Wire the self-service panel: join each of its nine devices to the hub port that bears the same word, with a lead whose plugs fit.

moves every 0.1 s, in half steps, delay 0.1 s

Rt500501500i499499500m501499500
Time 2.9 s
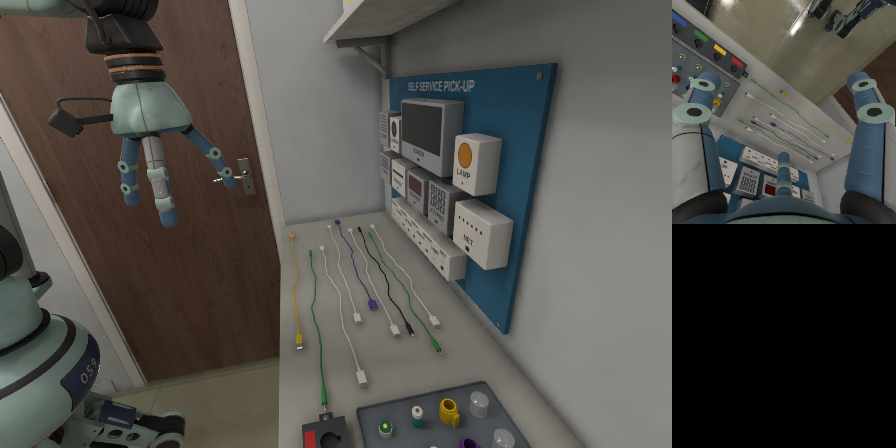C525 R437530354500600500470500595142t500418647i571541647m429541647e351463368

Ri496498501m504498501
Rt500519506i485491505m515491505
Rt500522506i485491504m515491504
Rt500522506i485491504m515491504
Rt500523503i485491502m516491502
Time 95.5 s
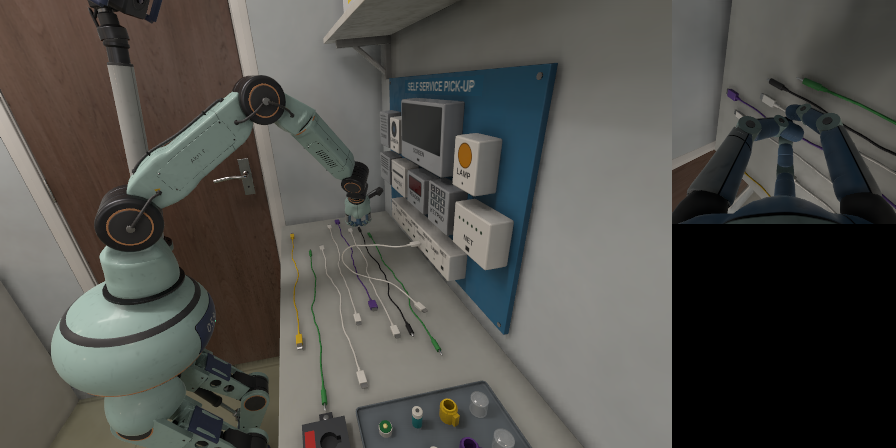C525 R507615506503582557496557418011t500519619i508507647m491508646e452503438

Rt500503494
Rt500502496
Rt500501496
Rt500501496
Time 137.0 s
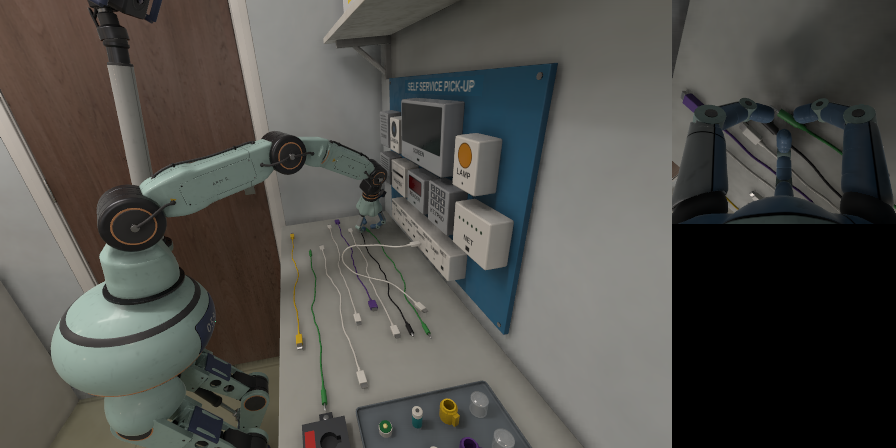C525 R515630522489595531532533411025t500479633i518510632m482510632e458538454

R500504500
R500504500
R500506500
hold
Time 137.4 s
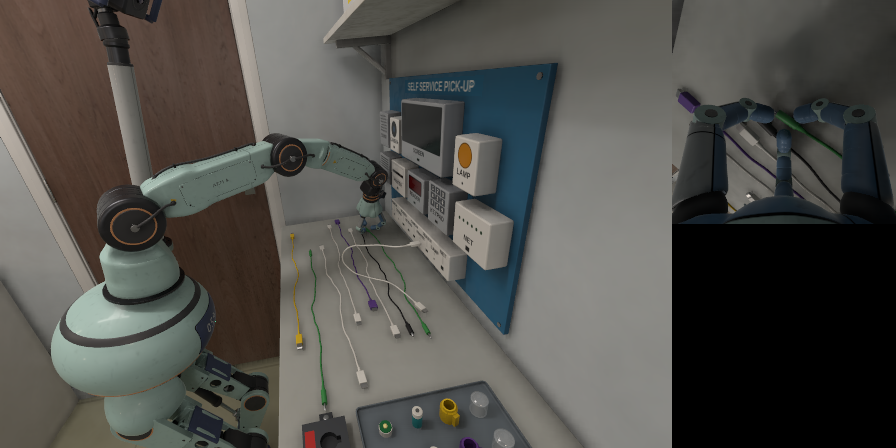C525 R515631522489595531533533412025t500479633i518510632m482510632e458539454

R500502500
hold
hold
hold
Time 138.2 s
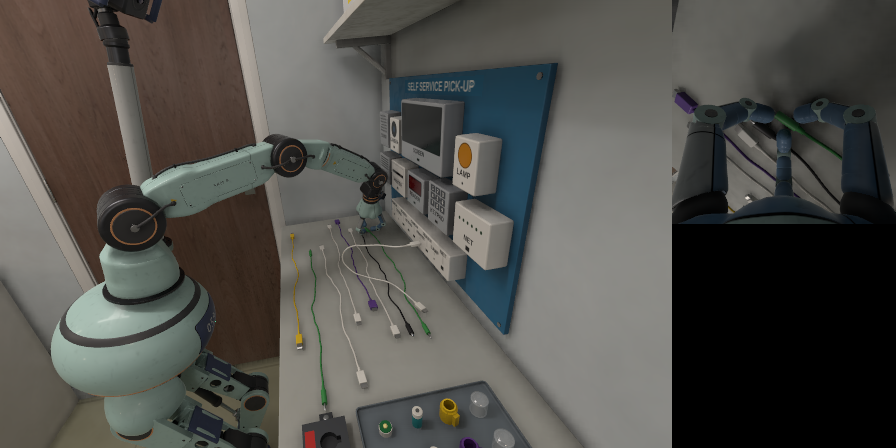C525 R515632522489595531533533412025t500479633i518510632m482510632e458539454

hold
hold
Rm500500501
R500504500
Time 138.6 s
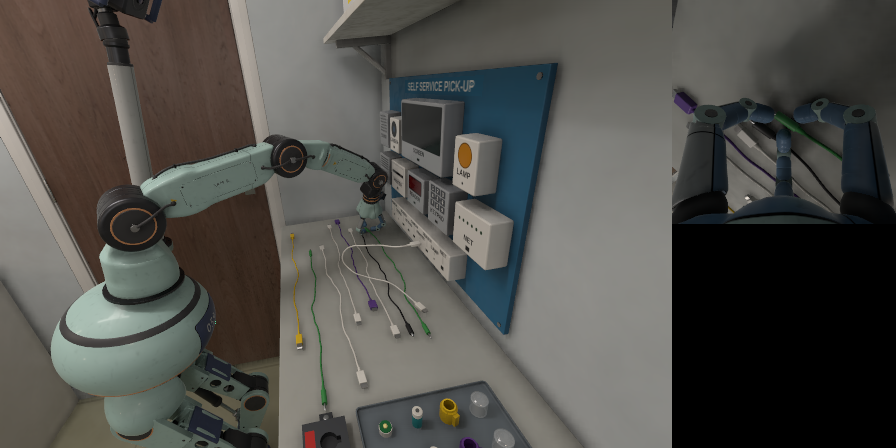C525 R515632522489595531533533412025t500479633i518510632m482510632e458539454

hold
hold
Rt500505500i496498500m504498500
R500504502
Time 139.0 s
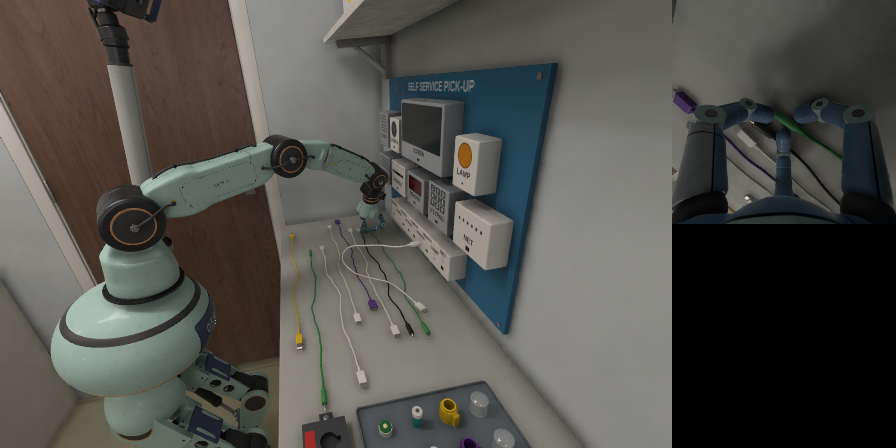C525 R515632521489595530533532411023t500481633i517510632m483509633e458540454

Rt500505500i496498500m505498500
Rt500499500i496497500m505498500
Ri496497500m505498500
R500504500i496497500m505498500
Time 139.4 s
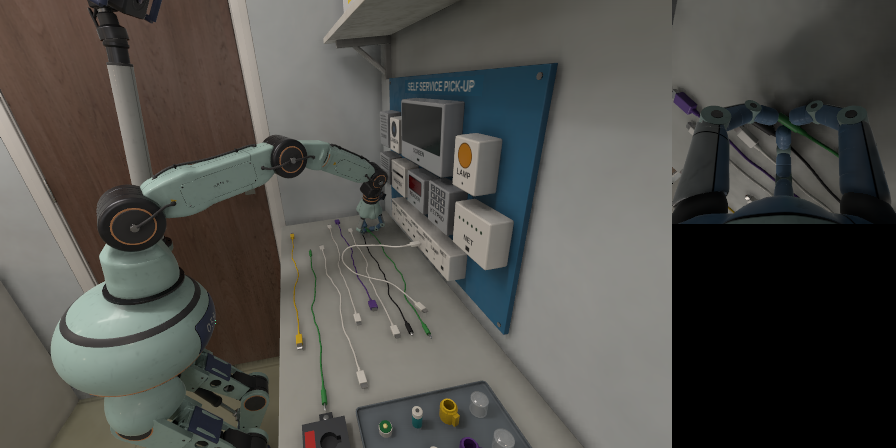C525 R515632522489595531533533411014t500483633i512507633m488506633e458540454

Ri495498500m505498500
Rt500503499i498499498m503499498
Rt500505498i495498496m505498496
Rt500506497i494498495m506498495
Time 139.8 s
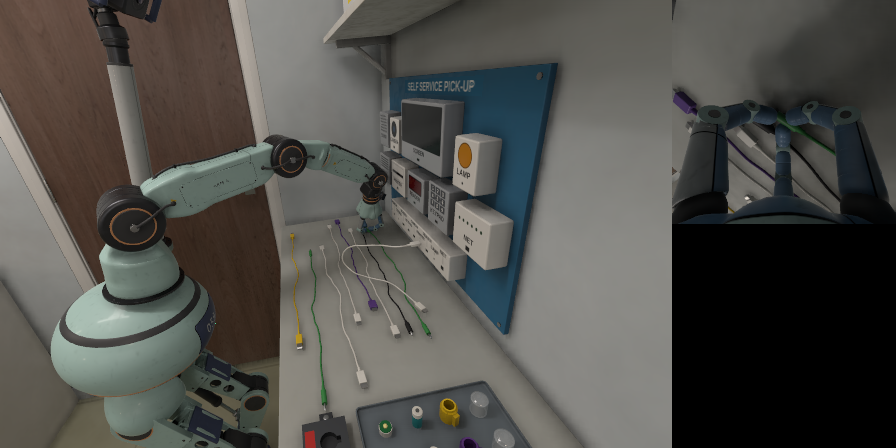C525 R515632521489595531533533411011t500484632i511505633m489505633e458540454

Rt500504498i494498496m506498496
hold
hold
hold
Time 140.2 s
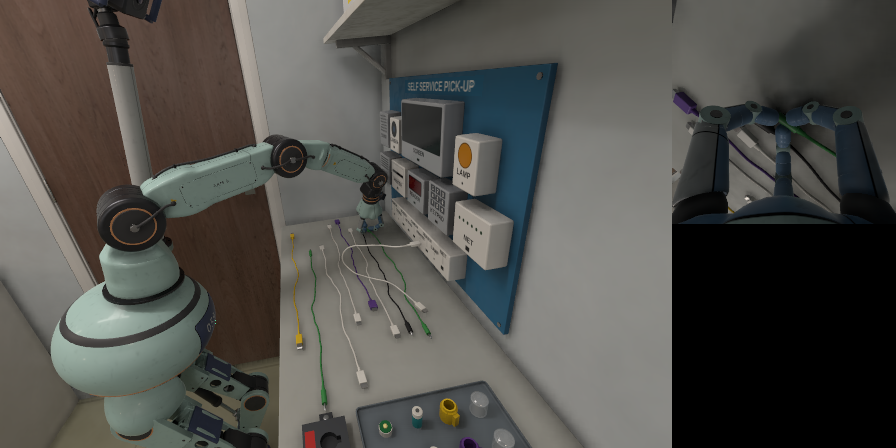C525 R515632522489595531533533412010t500485632i511505632m489505632e458539454

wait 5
R500500500
R500498500
R500496500
R500494500
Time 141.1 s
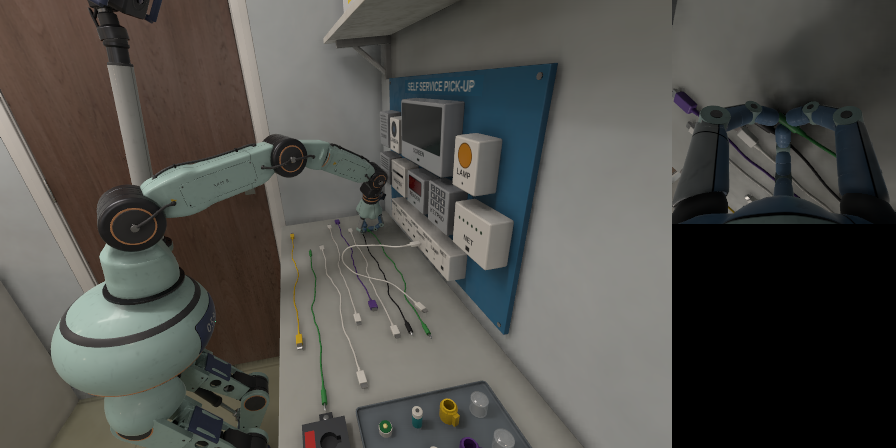C525 R515632521489595531533533412010t500485632i511505632m489505632e458539454

R500492500
hold
hold
hold
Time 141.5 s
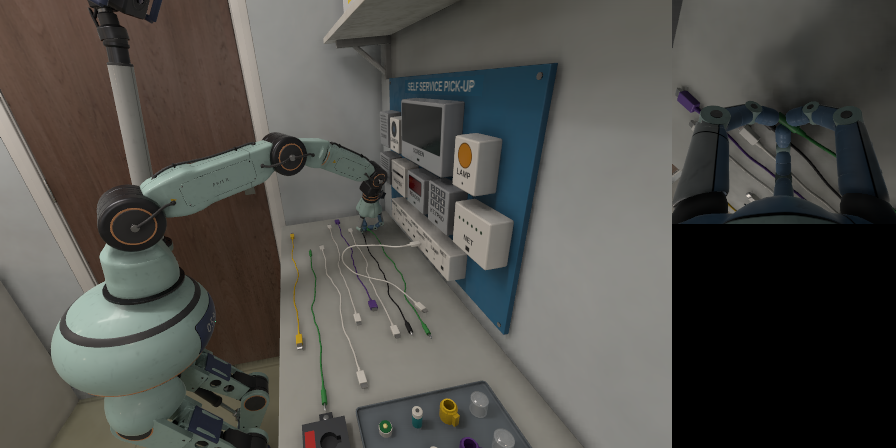C525 R515631521489595531533533412010t500485632i511505632m489505632e458538454

R500492500504502502500
R498486500508506504500
R494482498514510504500
R492482496518512504500
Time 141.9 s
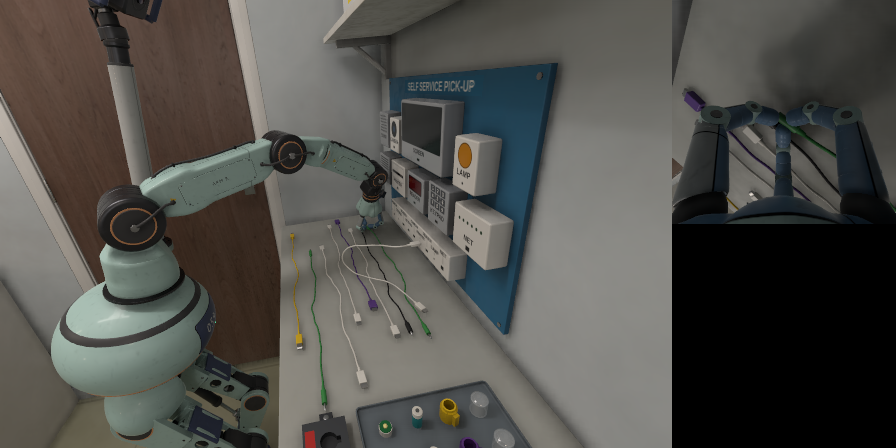C525 R514629522488593535530537412010t500485632i511505632m489505632e458534452

R492484496520514504500
R492488496520514506500
R492488496520512504500
R492490496520512504500
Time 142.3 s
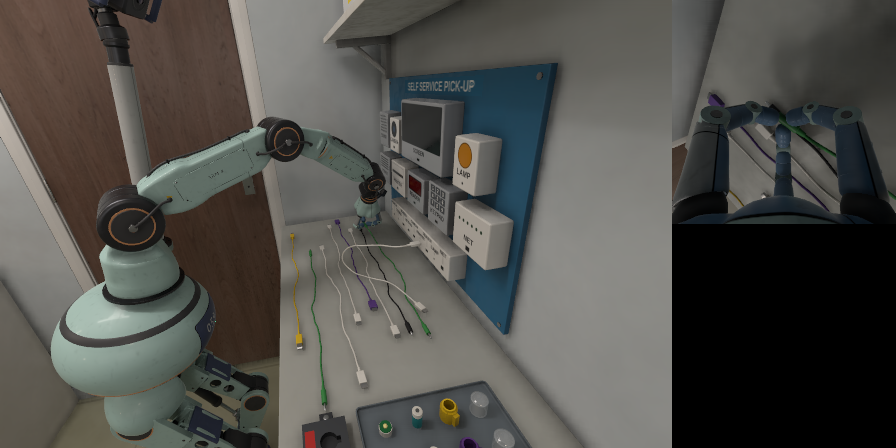C525 R513626521489586549520551416010t500485632i511505632m489505632e458525448

R490492496520512504500
R490494496520512504500
R488496496520514504500
R490496496518512502500
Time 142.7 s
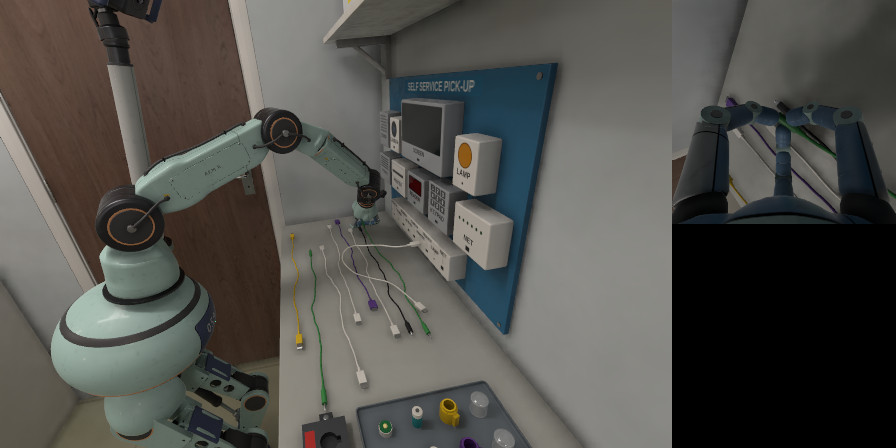C525 R511624521493577563510563423010t500485632i511505632m489505632e458520444

R492498496514510502500
R496500496510508502500
R498500498506504502500
hold
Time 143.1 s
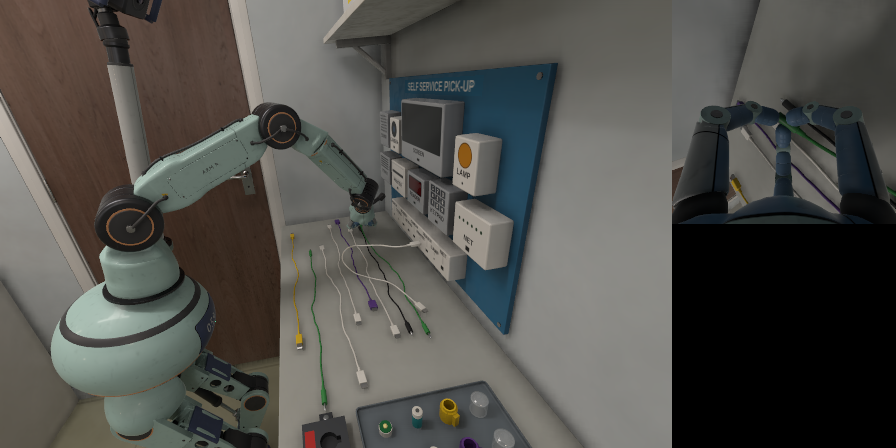C525 R509623520496571570504570429010t500485632i510505632m489505632e459518442

hold
hold
Rt500506497i491496494m509496494
Rt500508495i488494491m513494491
Rt500508495i487493491
